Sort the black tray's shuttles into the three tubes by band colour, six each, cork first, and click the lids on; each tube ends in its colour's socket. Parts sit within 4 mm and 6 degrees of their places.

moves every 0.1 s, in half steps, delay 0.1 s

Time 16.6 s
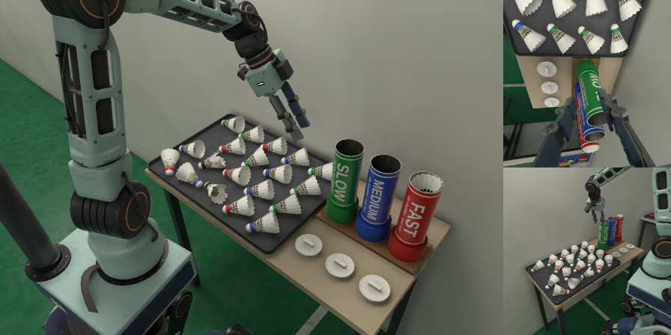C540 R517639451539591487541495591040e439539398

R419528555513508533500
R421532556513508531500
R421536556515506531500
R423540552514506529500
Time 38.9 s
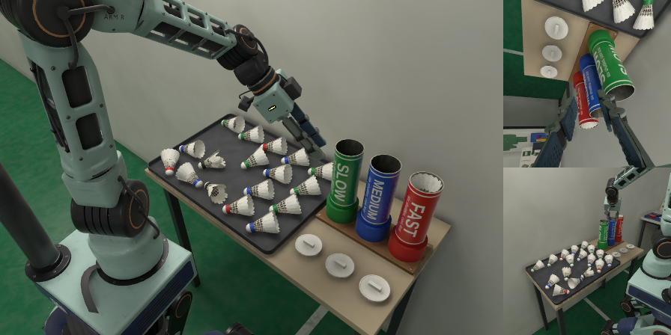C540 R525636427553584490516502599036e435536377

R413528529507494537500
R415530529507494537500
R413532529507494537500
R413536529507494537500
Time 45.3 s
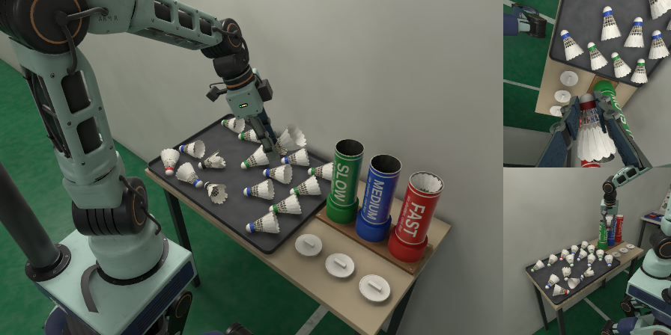C540 R510639431539592493513502599025e435536373

R593466472493506463500
R591470470493506463500
R595474468493506461500
R595478468491506463500
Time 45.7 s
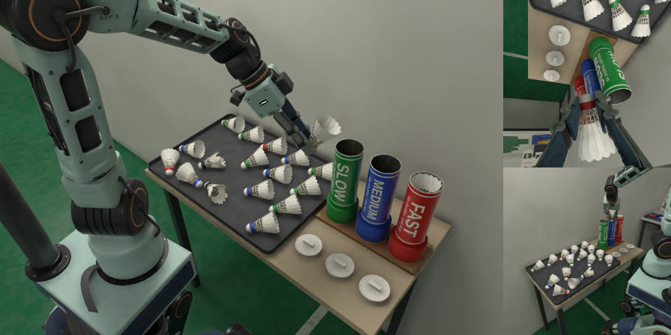C540 R530632425561578487518502598025e435536377

R595482468491506465500
R597486468493506465500
R599492468495506467500
R599496468495504469500e521518584
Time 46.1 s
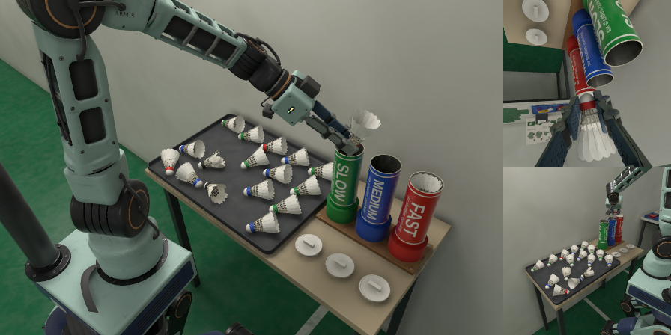C540 R551629418577560479524502597025e438537389

R599504466494504471500
R597508468496504476500
R591518470496502480500
R579526472497502486500
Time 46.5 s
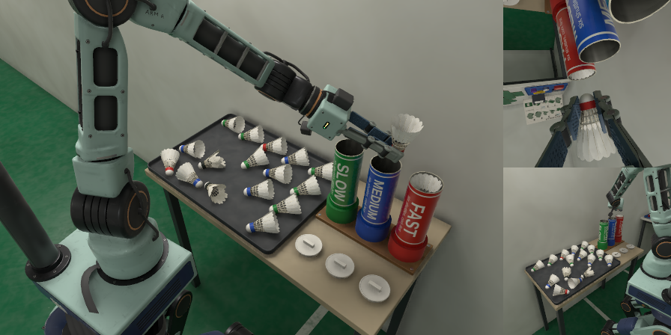C540 R572630411586545475528501596025e445544409

R564534477499500492500
R552538482498500496500
R533540489
R517538493
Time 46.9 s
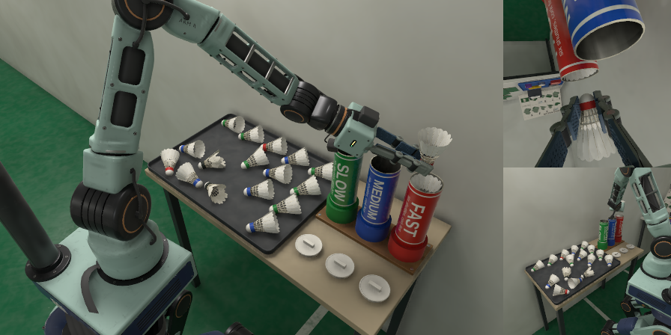C540 R583637407588540474528501596025e455552419

R506528497
R502518496
hold
R500502498500500500540
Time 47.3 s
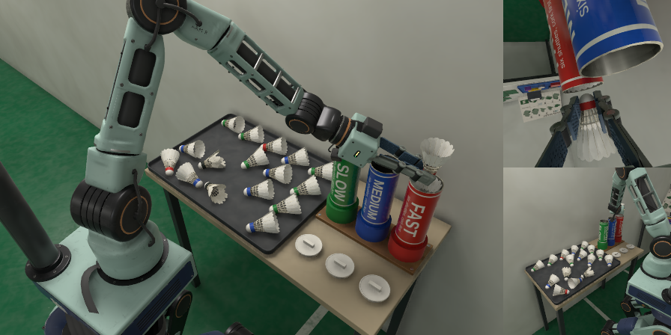C540 R584642407588541474528500596025e458553421

R500500498500500500540
R500500500500500500540
R500500500500500500540
hold
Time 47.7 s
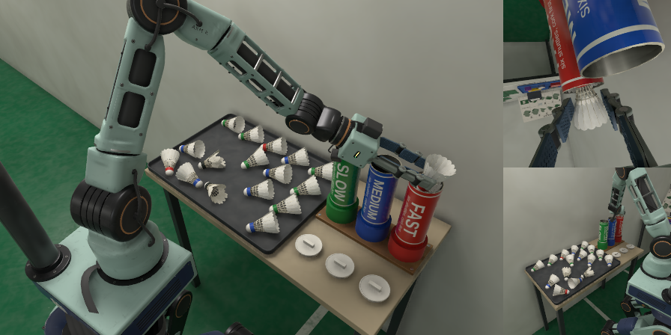C540 R584642407588540474528500596063e458553421

hold
hold
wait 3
R500496500
R500492500
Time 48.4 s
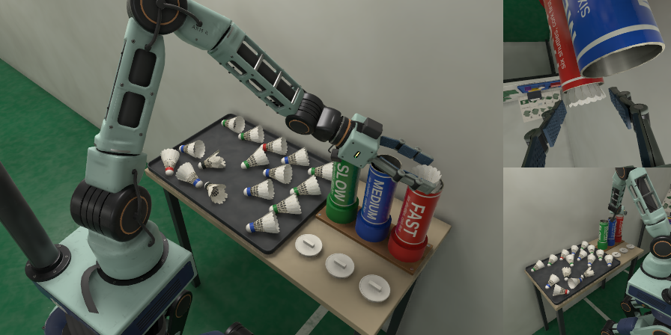C540 R584642406588540474528500596076e458553421

R500482500502500502500
R500476500501500506500
R500476498505502512500
R502478498506504521500
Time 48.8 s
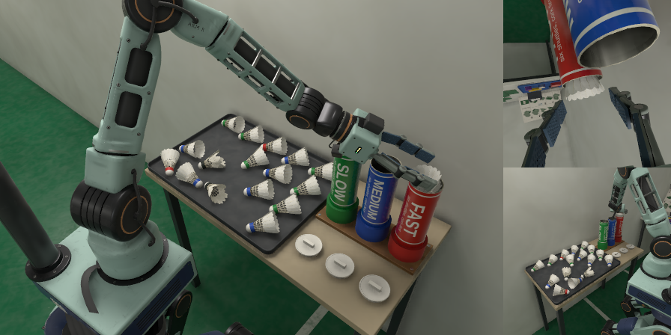C540 R584638406586543474528500596076e455551418

R504482500510504525500e504476450
R504488502512502527460
R502492496512502529460
R500496500511502531460
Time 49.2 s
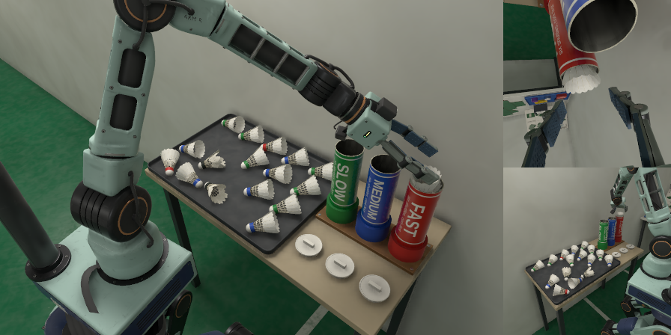C540 R585634406576560476531499595074e459546405

R500496502509502531460
R502496500511502531460
R502498500511502531462
R502500500511502531500
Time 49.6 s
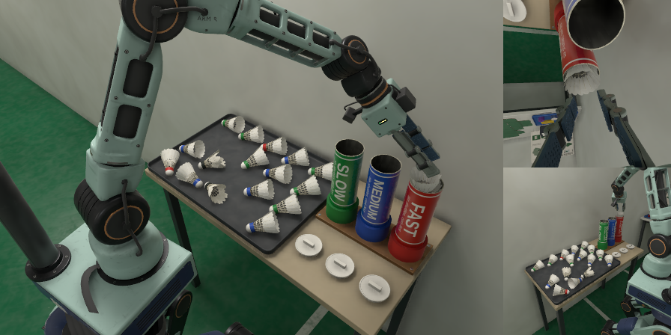C540 R585633406560578480534498594024e466546396

R500500500512502529500
R502500500512504529500
R504498498512504529500
R504500500512502529500
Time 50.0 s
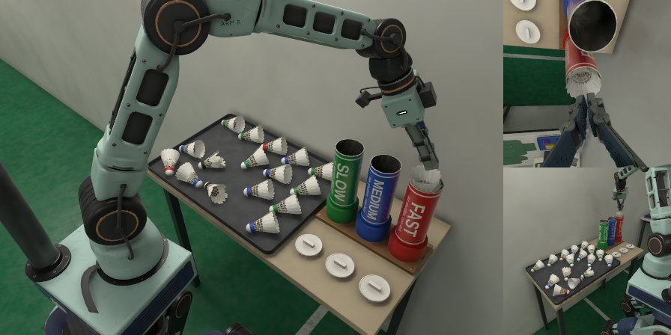C540 R585632406541590486536498593004e475551394

R502500498512502529500
R504500498510504529500
R506506499510504529500
R506512499512504529500
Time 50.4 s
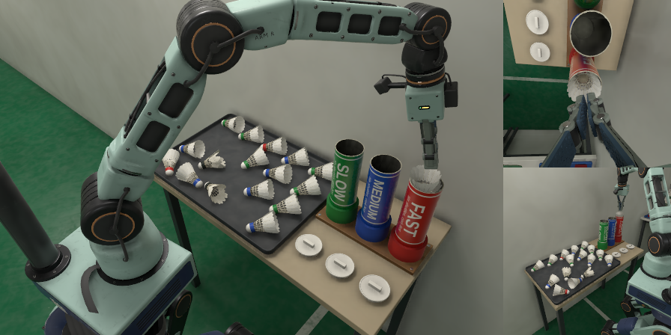C540 R586632406520598492539499592004e488560392

R504522496512504527500
R502532496508502523500
R500534500505500514500
R502530500
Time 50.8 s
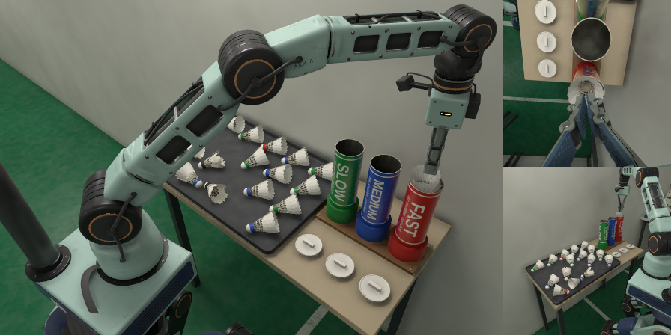C540 R587637405501600499540500591004e500571390

R500520500
R500514500500502500500
hold
R500502500
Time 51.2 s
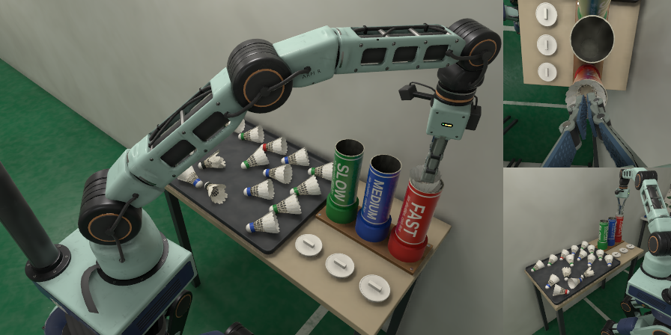C540 R587642405500600500541500591004e500572390

hold
hold
hold
R500504500
R500510500
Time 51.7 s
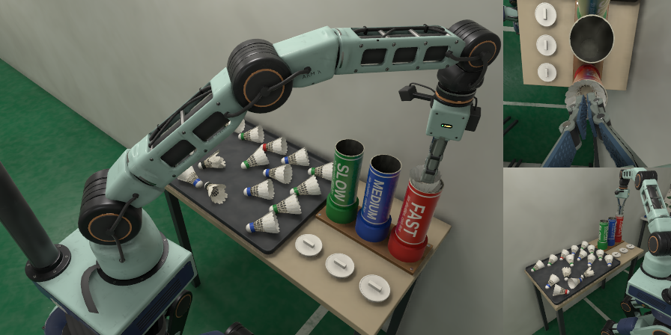C540 R587642405500600500541500591004e500572390

R498512500
R498512500
R500510500
R500512500
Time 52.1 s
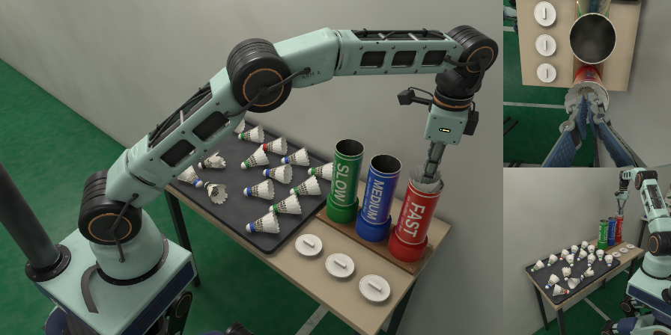C540 R587644405500600500541500591004e500572390

R500512500
R500510500
R500512500
R500512500
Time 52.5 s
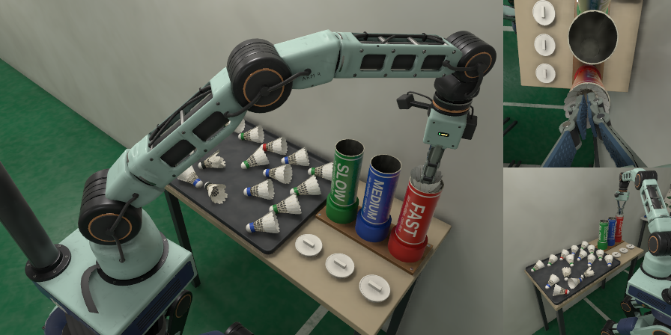C540 R587647405500600500541500591004e500572390

R500512500
R500512500
R500512500
R500512500
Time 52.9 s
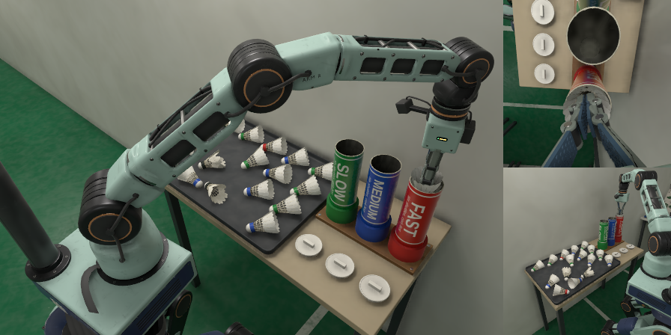C540 R587649405500600500541500591001e500572390

R500512500
R500512500
R500512500
R500512500
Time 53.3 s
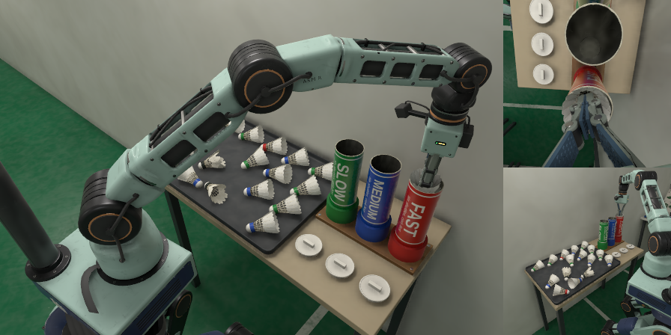C540 R587652405500600500541500591001e500572391

R500512500
R500510500
R500510500
R500512500
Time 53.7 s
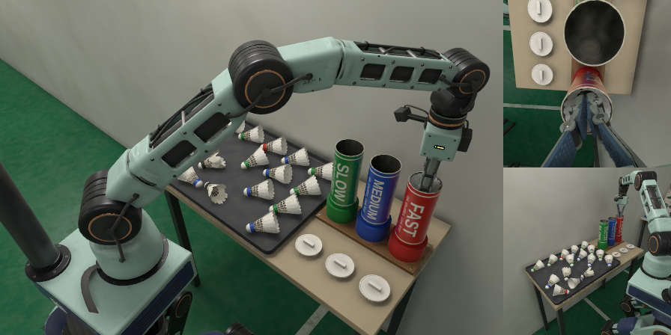C540 R587654405500600500541500591001e501573391

R498514500
R498514500
R500514500
R500514500
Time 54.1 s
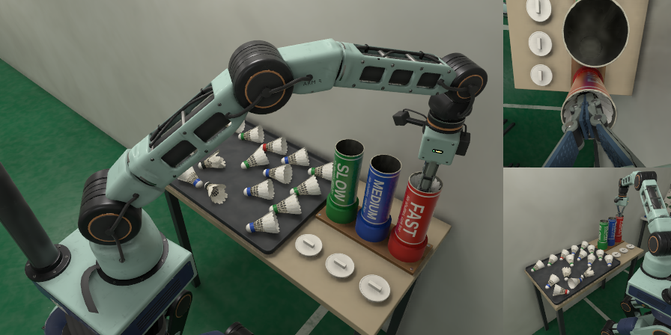C540 R587656405500600500541500591000e501573391

R500498500
hold
hold
hold
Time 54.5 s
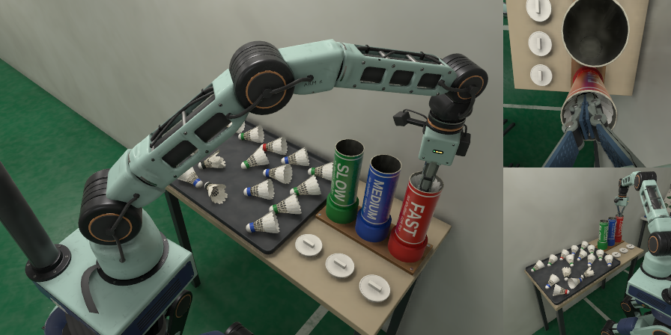C540 R587656405500600500541500591000e501573391

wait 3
R500502502
R500504502
R500504500
R500504500
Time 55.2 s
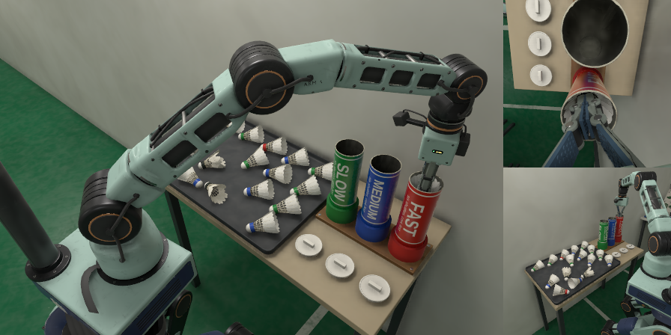C540 R587657405500600500541500591000e501573391

hold
R500504500
hold
R500504500
